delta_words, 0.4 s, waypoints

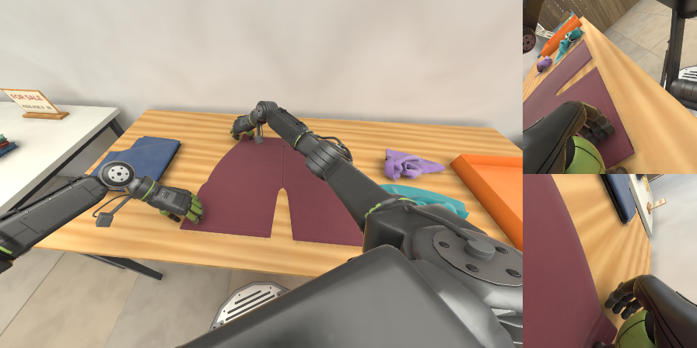R -80 512 648, 3 90 43, -99 -1 10, 46, tips 15 16 124, 21 77 126, 4 77 125, -12 76 122, -28 77 109. L -235 514 240, 4 100 0, -99 4 10, 46, tips 15 -17 125, 21 -77 125, 4 -77 125, -12 -76 122, -27 -77 109. Base. Head -22 50. Camera 530, 0 77 64, 100 0 0

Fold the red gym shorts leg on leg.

R right 5 down 2 near 1 tipaway 0 close 42t503529493i500482497m500490498r500493500l500493500 L right 5 down 2 tipaway 0 close 38t502474495i500516498m501510499r500507500l500507500 B500500500
